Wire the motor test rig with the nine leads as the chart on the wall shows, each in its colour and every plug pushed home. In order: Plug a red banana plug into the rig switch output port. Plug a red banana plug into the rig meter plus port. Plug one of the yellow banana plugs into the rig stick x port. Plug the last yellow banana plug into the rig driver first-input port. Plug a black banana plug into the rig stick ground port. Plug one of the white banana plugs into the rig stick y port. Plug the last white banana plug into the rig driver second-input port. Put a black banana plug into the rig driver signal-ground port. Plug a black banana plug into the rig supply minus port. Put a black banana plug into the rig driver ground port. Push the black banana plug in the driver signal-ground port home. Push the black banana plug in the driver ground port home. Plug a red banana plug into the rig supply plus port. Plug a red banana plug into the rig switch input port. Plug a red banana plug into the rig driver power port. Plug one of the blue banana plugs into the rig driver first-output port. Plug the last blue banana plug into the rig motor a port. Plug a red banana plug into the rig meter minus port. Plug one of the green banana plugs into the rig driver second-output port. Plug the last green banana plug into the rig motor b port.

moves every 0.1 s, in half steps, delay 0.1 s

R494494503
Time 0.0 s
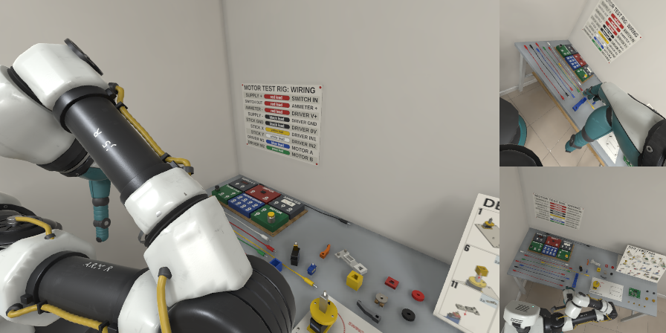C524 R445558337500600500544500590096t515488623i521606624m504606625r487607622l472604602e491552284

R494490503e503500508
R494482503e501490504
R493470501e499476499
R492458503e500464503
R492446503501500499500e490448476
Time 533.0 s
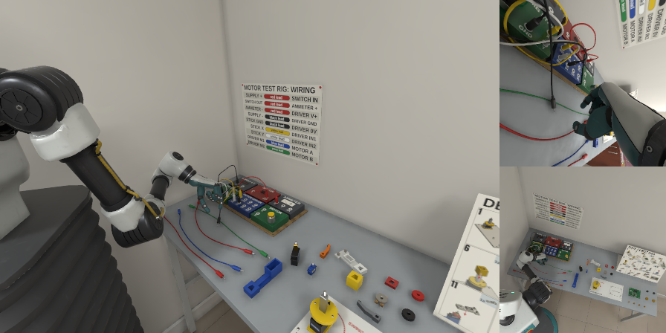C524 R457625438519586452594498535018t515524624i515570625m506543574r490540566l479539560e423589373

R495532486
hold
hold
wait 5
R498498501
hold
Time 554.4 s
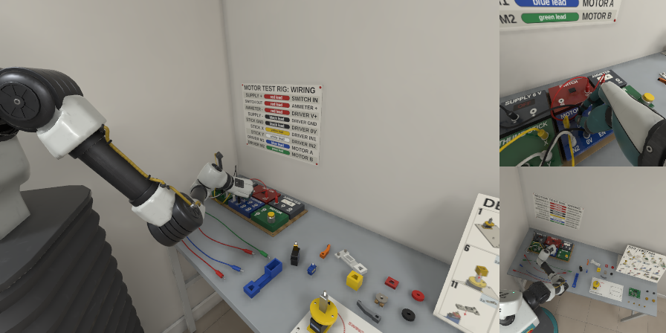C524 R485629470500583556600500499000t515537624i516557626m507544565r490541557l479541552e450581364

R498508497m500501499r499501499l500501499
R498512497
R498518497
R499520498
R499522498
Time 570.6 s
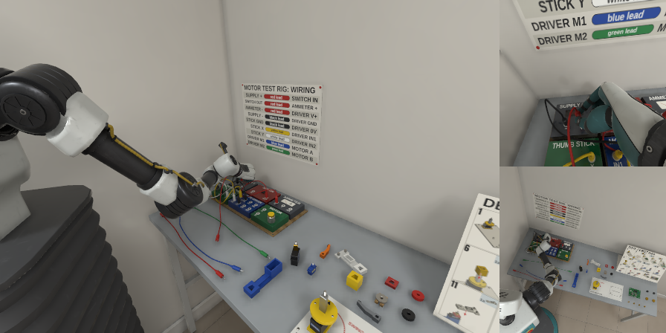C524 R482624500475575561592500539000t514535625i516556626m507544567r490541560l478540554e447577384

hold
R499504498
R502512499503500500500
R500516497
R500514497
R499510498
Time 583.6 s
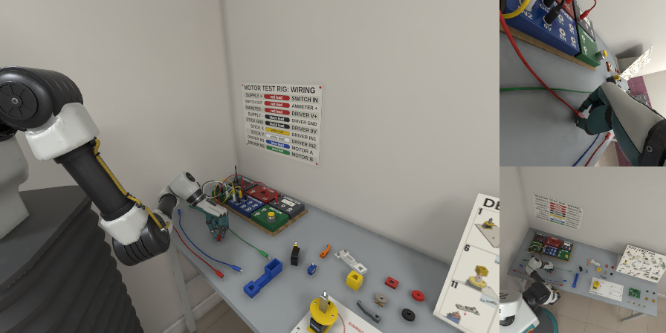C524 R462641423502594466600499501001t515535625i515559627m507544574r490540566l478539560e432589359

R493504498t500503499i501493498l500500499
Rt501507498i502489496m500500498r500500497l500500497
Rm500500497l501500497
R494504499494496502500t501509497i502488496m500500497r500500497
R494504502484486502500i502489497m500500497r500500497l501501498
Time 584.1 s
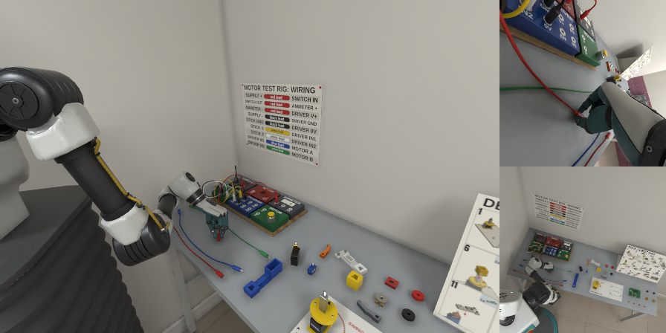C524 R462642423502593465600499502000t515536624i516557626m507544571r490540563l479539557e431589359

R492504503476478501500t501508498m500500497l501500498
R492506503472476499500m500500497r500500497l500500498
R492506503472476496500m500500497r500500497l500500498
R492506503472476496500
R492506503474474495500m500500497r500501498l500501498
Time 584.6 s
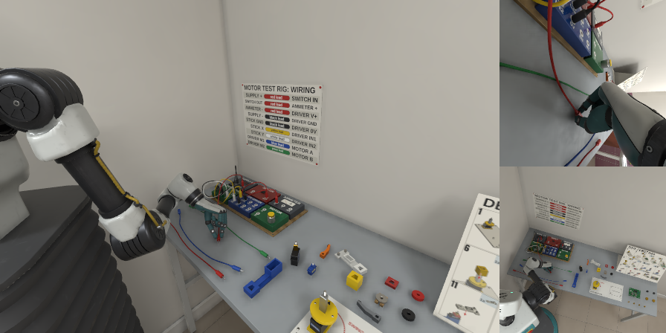C524 R461642423511585448598499519000t515536625i516557627m507544567r490540560l479540554e427590363

R492506503472474493500
R493506500471478491500
R494506502467488489500m500501499r500501499
R494508502474494492500
R496510501484498495500
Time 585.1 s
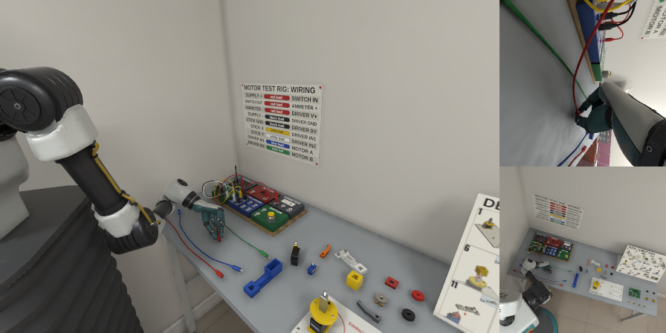C524 R461642423526568432594499535000t515536625i516557627m507544565r490541558l478541553e421590369

R496510498
R498510497
R498508497
R498504497
R498502497
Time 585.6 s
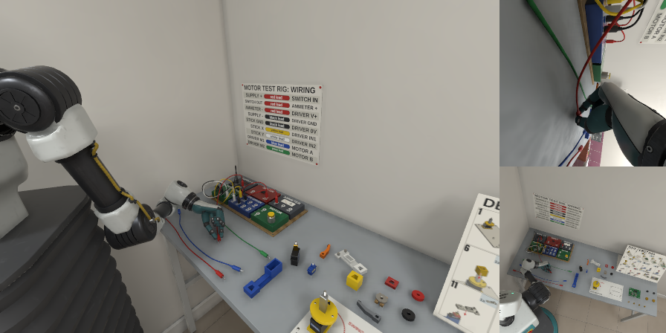C524 R461642423528565429594499535000t514536625i516557627m507545564r490542558l478541553e419590372

hold
hold
R498482497502502499500t503509497i502488496r500501499l500501499
R496458498503500498500t503510497
R496432498514496492500m500500499
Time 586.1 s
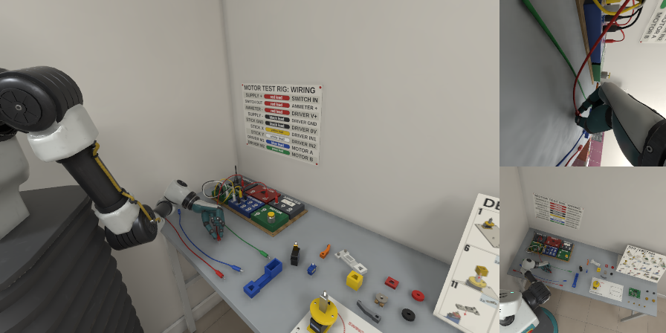C524 R461641423527565429594499535000t515536625i516556626m507545564r490542557l478541552e420590371

R496416498525492489500t501509498i501490497
R501412502533492491500t501508498i501491497
R505412514537494493500t501509497m500500501
R511418529539496496500t502511497i502489497
R518426544540500498500m500500499
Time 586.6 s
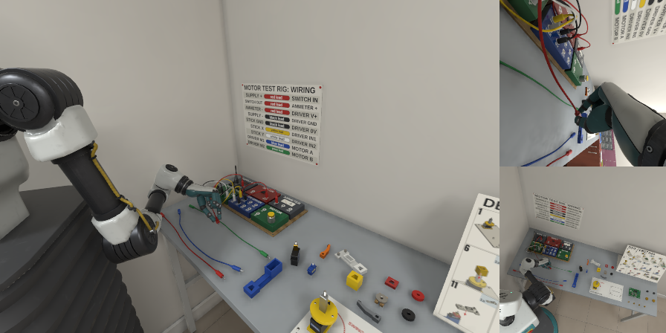C524 R462622425535578448591484538000t515536625i516556626m507545564r490542557l478542552e423591362

R523434555540500500500t501508497i501491497m500500499
R526440563538502502500t501506498i501493497m500499501r500500501l501499501
R526444565540500503500i501494498m500499503r500499502l501499502
R527444567540500503500m500499503r500499503
R527446567541500505500m500500502l500499502
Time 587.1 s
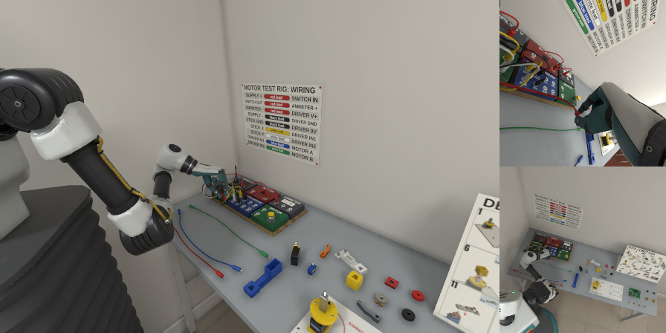C524 R468608440534591477592473530000t515535625i516556626m507544566r490542558l479541553e432588366

R527446567541500505500
R530450568541500505500
R533456572541500505500
R539466573540500508500
R544476577540498510500
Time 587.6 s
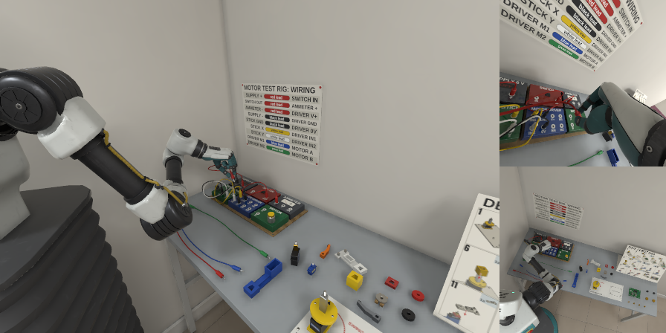C524 R476597459530595509593469520000t515535625i516556626m507544567r490541560l478540555e442583372

R548488576538498512500
R551498577539498513500t501509498i501492498
R550508572539498516500i501491497r500500499l500501499
R551516569537498517500t501510497i501490497m500500499r499501499
R544534560535498521500t502511496i502489496m500500498r499501498l500501498
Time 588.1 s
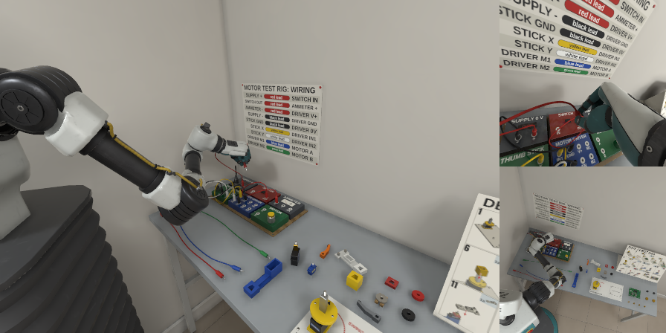C524 R488596478519590539596475512000t515535625i516556626m507544567r490541559l478540554e452576377

R537554547534496522500m500500497r500501498l500501498
R523580525532496526500r500501498
R514592505529496526500t501510497m500501498r500501498l500500498
R502596493523498525500
R499588488515498521500
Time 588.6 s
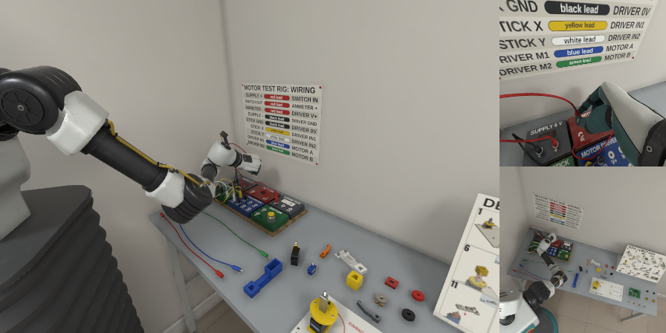C524 R495612488501579562599492510000t515536624i516556626m507545564r490543557l478541551e455575376

R495568489508498514500
R495548489
R495524494500500503500t501509497i501491497
Rt500506499i501492498m500499501r500500501l501500501
Ri501493498m500499502r500499502l501500502
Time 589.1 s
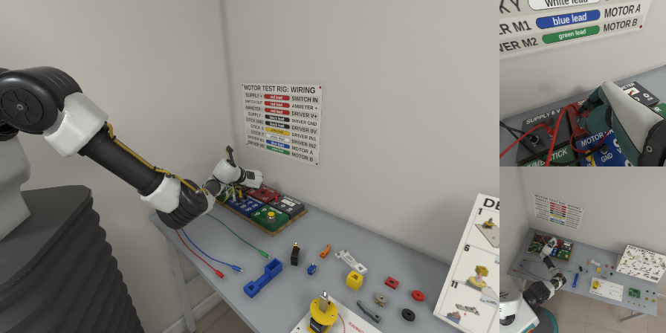C524 R494625486493575566599500510000t515535625i516556626m507545563r490543556l478541551e452577375

Rm500499503r500499503l501499503
Ri501492498m500500503
hold
hold
Rt501508498m500500501r500499501l500500501
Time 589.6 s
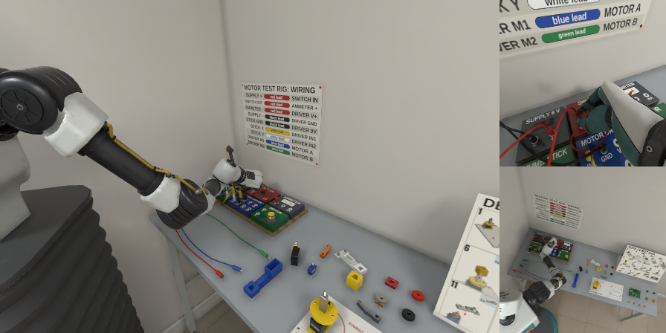C524 R494625486493575565599500510000t514535625i516555627m507544567r490542559l479540554e452577375

hold
hold
hold
hold
R498496497
hold
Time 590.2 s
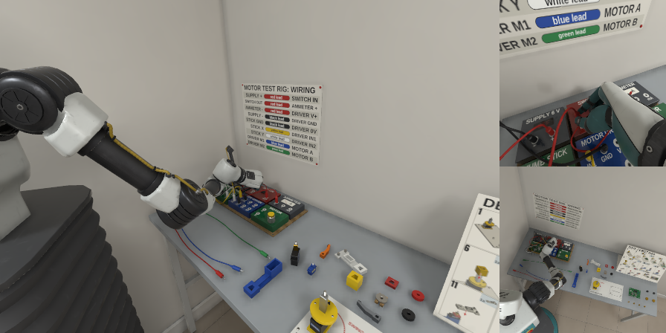C524 R494625486493575565599500510000t514535625i516555627m507544568r490541560l478540555e452577375

hold
hold
R503500498508500507500
R505504496512500513500
R506506495511500512500
R500504497
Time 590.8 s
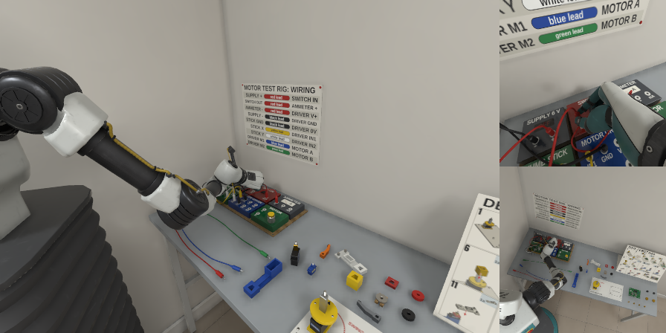C524 R495626486489571569599505510000t514535625i516555627m507544568r490541560l478540555e453577373

R499504498
R497504500
R497504500
R497506500
hold
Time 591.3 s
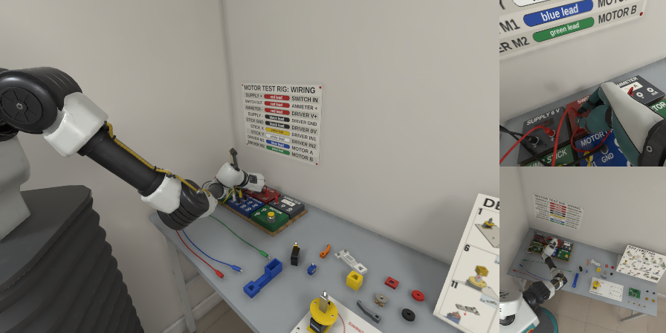C524 R495627486489570570599506510000t514535625i516555627m507544568r490541560l478540555e453577373

Rt501509497i502491497
Rt501510497i502490497
Rt501511497m500500499r500501499l501500499
Ri501489496m500500498r500501498
Rt500513497i501487496m500500497l500501498
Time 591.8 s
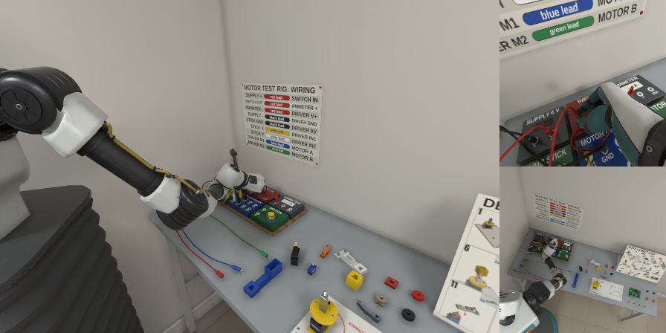C524 R495628486489570570599506510000t516535625i517555627m507544567r490541560l478540554e453577374

R499498498r500501497
R499496498i502488496m500501498l500501498
R499494498i502487496m500501498
R497492500
R498494497508502501500t501511497i502489497
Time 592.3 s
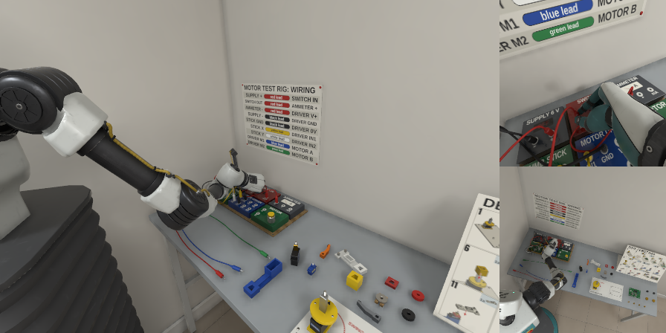C524 R495627486489571570599506510000t515535626i516554626m507545564r490543557l478541552e453577373

R496496495515502504500t501510497i502491497m500499502r500500501l500500501
R498500494515502504500m500499503r500499502l500499502
R498496497i501492498m500499504r500499503
Rl501499502
R497496500t501509498i500496499
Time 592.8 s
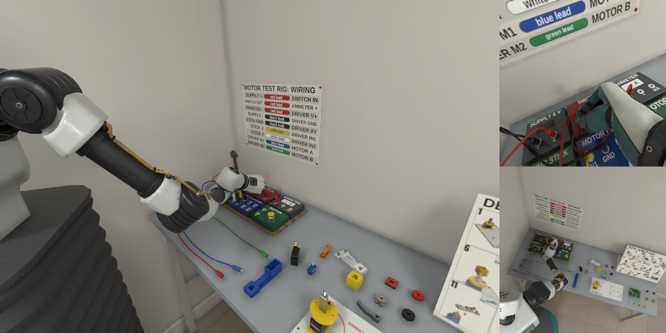C524 R495627485488565575599507510000t514537625i518548625m507544566r490542559l478541553e453577371

Rt501509498i501494498
Rt501510497i501492497
Rt502511497i502492497m500501499r500500499l500501499
Rt502512497i501491497m500501498r500501498l500501498
Ri501490496m500500497r500501497
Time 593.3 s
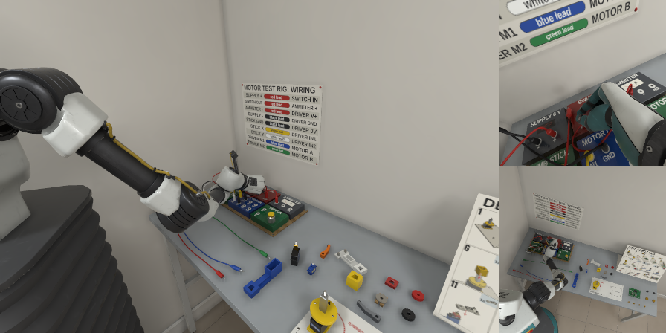C524 R495627485488564576599507510000t514539625i517549625m507544567r490542560l479540554e453577371

Rm500500497l500501498
Rt502513496i502490496
Rm500501499r499501499
hold
hold
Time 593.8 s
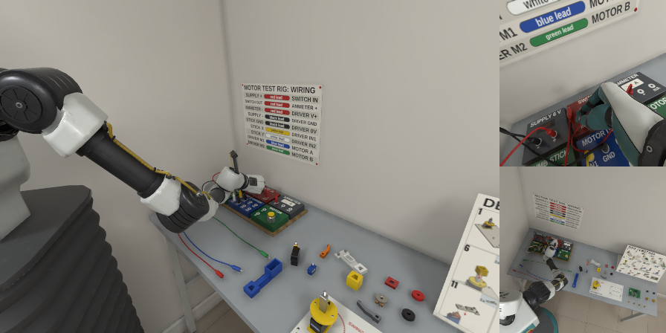C524 R495627485488564576599507510000t513539625i518547624m507545563r490543557l478542551e453577371

Rr500500499
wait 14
R498472501499494496500t503512496i501493497
R501450502498488491500t502503498i499503500m500499503r500499502l500500501
R502440503494480482500t502491499i498517502m500498508r500498506l500499504
R501452502489476478500t501486499i497522502m500500508l501498505
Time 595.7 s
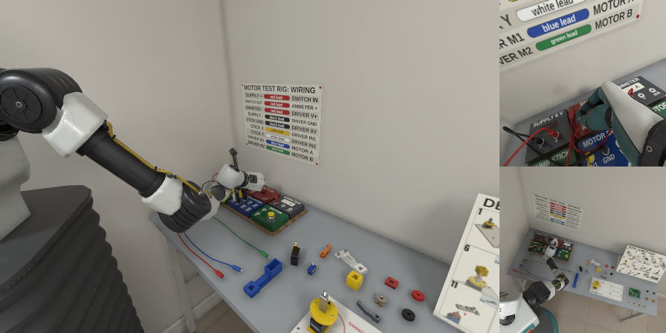C524 R495623486487565575599504513000t514538625i518547624m507545564r490543556l478542551e456576370

R499460506485472476500i498520501m500500506r500499504l501498506
R499470506483472477500t500492500i499510499m500499503r500500502
R499474506483470477500m500499503r500500502l500499503
R499476506482470476500r500500502
R499478506482470476500r500500502
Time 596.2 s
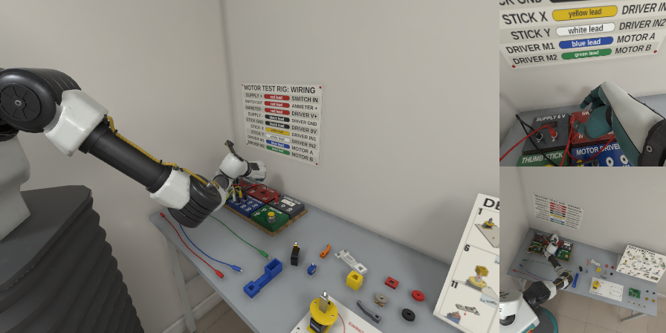C524 R495615486485576563593489535017t515524624i515569626m507543573r490541563l479539558e462571368

R498480507483470477500r500500502
R498482507483470477500
R499482508485470476500r500499501
R499484508485470476500
R498486507485470476500
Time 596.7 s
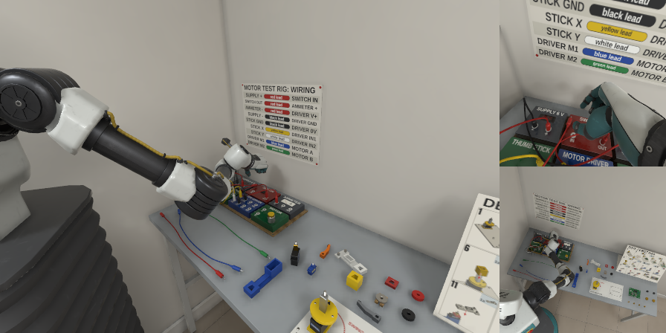C524 R496611487487587548578479559018t515524624i515570625m507543574r490541566l478539559e466567370

R497486510485470476500
R495488511485470476500
R497490512485468476500
R497490512488468477500
R497494512488468477500
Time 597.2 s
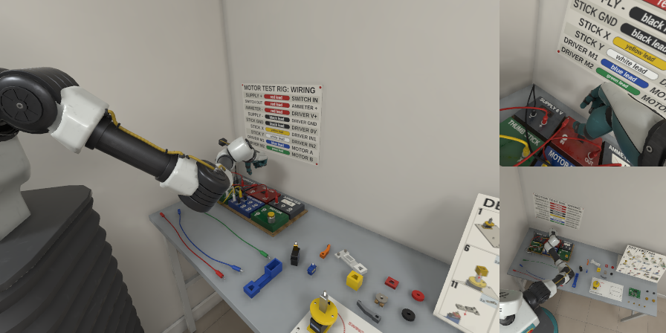C524 R496609490495594533552474581018t515524624i515570625m507543574r490540566l478539559e467565375

R497496512488468477500
R495498511488468477500
R495500511489468478500
R497504510489466478500
R497504510489466478500
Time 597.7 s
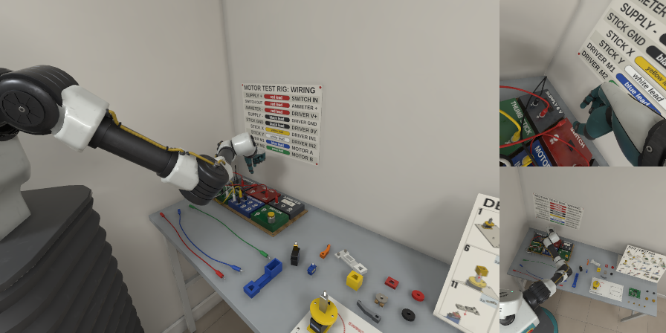C524 R496609492505597524527475593018t515524624i515570625m507543574r490540566l478539559e466564380

R495504506489466478500
R495504506491466477500
R496506505492466479500
R495506504490466480500
R497506502490466480500
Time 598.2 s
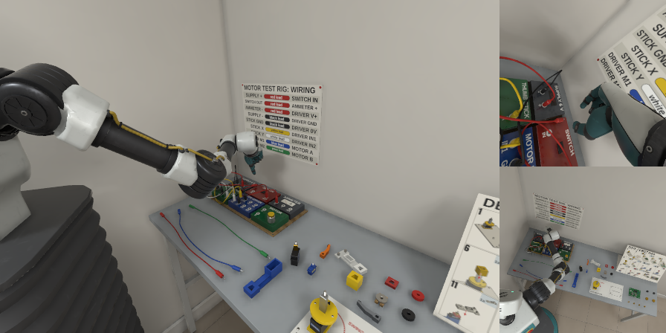C524 R496612494516597519495482598018t515524624i515570625m507543574r490540566l478539559e464563386

R494506502493464480500
R496508501493464480500
R496510501493464480500
R496512501494464482500
R496518498494466482500
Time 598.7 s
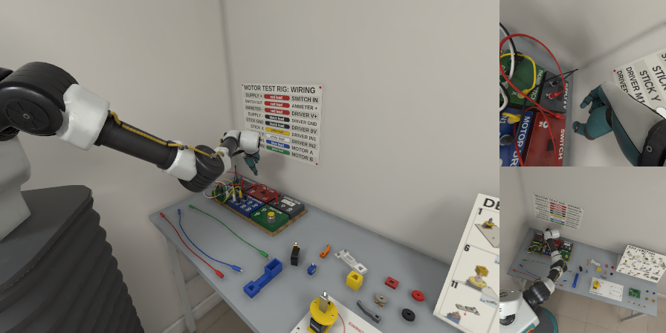C524 R496614496527594519464492593018t515524624i515570625m507543574r490540566l478539559e462562391

R495526496495472484500
R495532496498480487500
R496524495500488493500
R498508497
hold
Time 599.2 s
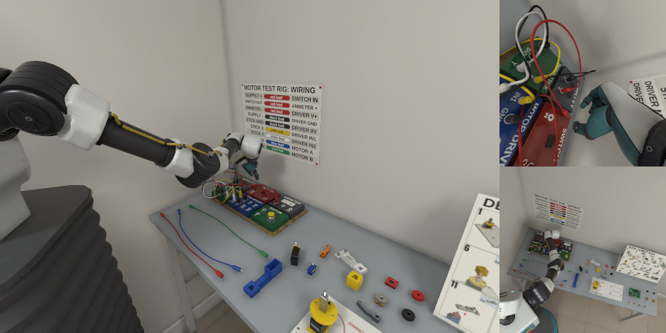C524 R496621496534592522445500583018t515524624i515570625m507543574r490540566l478539559e459561396

hold
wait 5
R499494496
hold
hold
hold
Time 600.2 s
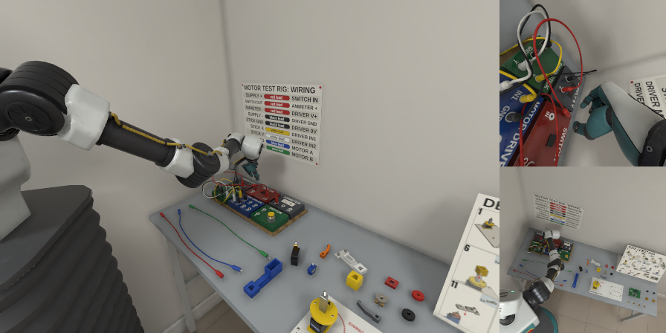C524 R496621495534591522445500583018t515524624i515570625m507543574r490540566l478539559e459561396

R494510499503492498500t500501500
R494526502504486495500t500505499i500496499m500500499r500500499
R494536502502488496500t500502500i500498500m499500500r500500501
R497534502t500504499i500497499m500500499r500500499
R497528500t501507499i501494499m500500497r500500497l501501498
R496520498t500501500i500499500m500501500r500501500l501500500
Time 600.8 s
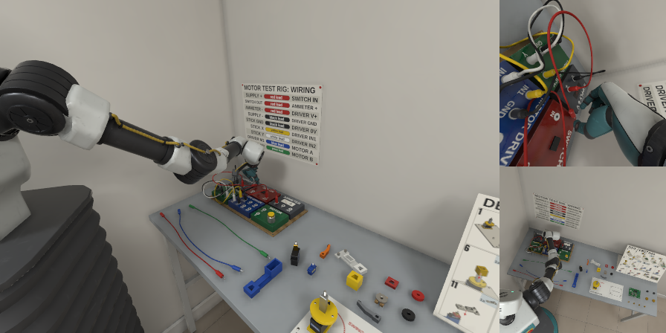C524 R496629497534590526439500579012t515528624i515567625m506543574r490540565l478539559e455560402

R496512495t500503500i500497500m500500499r500500499l500500499
R496508495t499495501i499503501m500500502r500500502l500500501
R496504495t500496501l500500501
hold
hold
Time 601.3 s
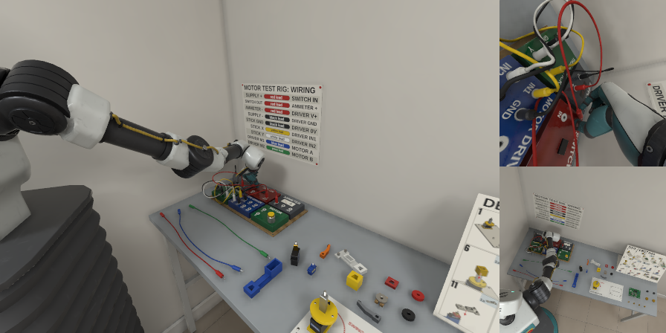C524 R496633497534590526439500579012t515528624i515567625m507543573r490540566l479539559e454558405

hold
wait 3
R496492495
hold
hold
hold
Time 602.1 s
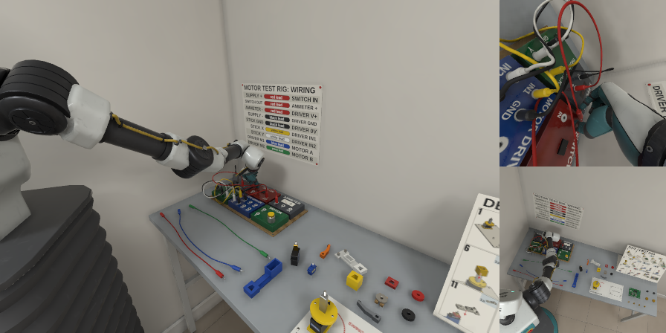C524 R496632497534590526439500579014t515526625i515567625m507543574r490540566l479539560e454559404

Rt500507500i500495500
hold
R495496494i500495500
Rt500506500i501495500
Rt500505500i501495500
Rt500505500i501495500
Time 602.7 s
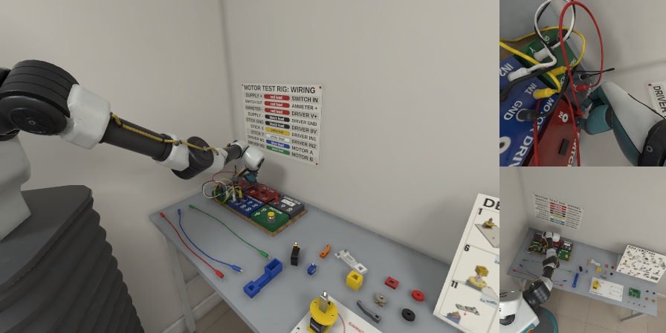C524 R496633496534590526439500579002t515535625i516561626m507543574r490540566l479539560e454559404

Rt500502499i500498499
Rt500506498i500494498m500500499r500500499l500500499
Rt501509497i501491497m500500497r500500497l501500497
hold
Rt501509497m500500497r500500497
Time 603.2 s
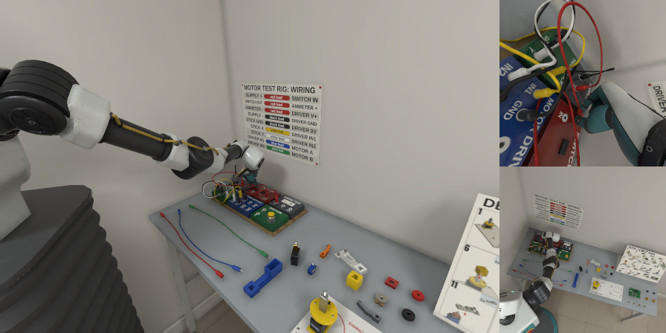C524 R496633496534590526439500579000t515536625i516558625m507543572r490540564l479539557e454559404

Rm500500497r500500497l501500497
Rm500500497
Rm500500497r500500497
Rm500500497r500500497l500500498
hold
Rm500500497r500501498l500501498
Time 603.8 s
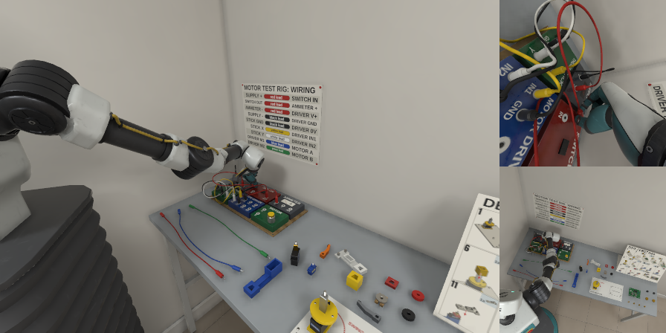C524 R496633496534590526439500579000t515537624i516559625m507544567r490540559l479539554e454559404

hold
hold
Rm500501498r499501499l500501499
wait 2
R498472497498498504500r500501499l500501499
R499450498497500510500
R502438499496510515500
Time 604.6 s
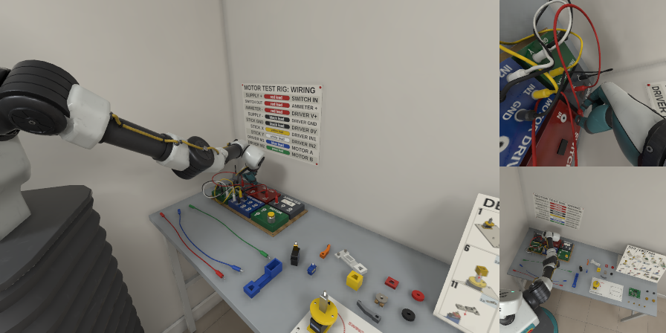C524 R496630497533591525439500579000t515537624i516559625m507545563r490542556l478542551e454559404

R499444496494522519500
R498452497497530520500
R498460497499536518500
R499468498500538517500
R499472498502538516500
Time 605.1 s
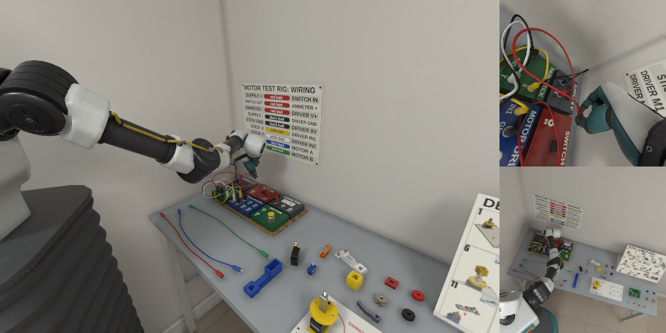C524 R496620496523596517457494590000t515537624i516559625m507545563r490542556l478542551e459559398

R500474497505538516500
R499474496505536516500
R499472496505536516500
R499474496506538515500
R501474494507538517500
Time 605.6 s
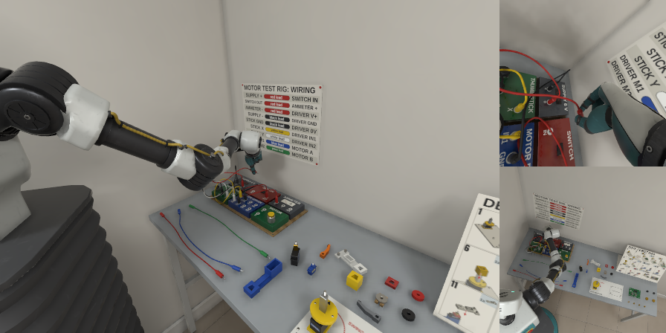C524 R496614496514598515488487598000t515537624i516559625m507545563r490542556l478542551e461562392

R499474496507536517500
R499474496507536517500
R498476494509536516500
R500474493510536517500
R498474491510536517500
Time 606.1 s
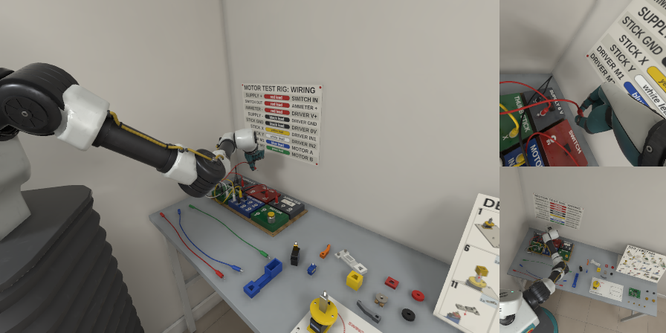C524 R496608495504598519524480595000t515537624i516559625m507545563r490542556l478542551e464563386

R499476488511536519500
R498478487510536517500
R498482484510534517500
R496486481510534517500
R496496478511536519500
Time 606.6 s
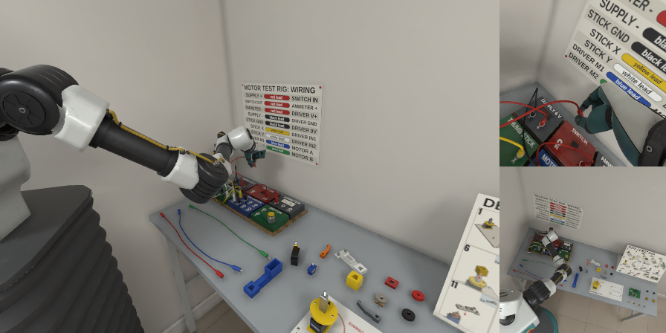C524 R495604493497596527551478583000t515537624i516559625m507545563r490542556l478542551e466564381

R496504481513536518500
R497514485513534518500
R496518488514532519500
R497520490516532518500
R498518491516534518500
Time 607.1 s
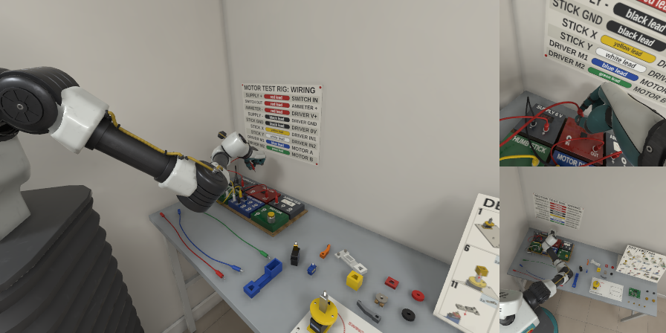C524 R495607489491592539575480563000t515537624i516559625m507545563r490542556l478542551e466566375

R497518492516534518500
R495518494516532518500
R495520494517532517500
R498520494519532519500
R495524494519532519500
